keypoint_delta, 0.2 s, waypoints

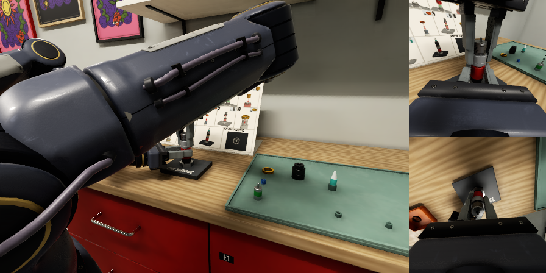R -64 196 605, 0 100 0, 75 0 -66, 29. L -63 226 605, 92 9 39, 39 0 -92, 29. Base. Camera 288, -1 29 96, 100 3 0

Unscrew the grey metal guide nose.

R500499500517500474480500523 L501501500488501527510501474 B500500500
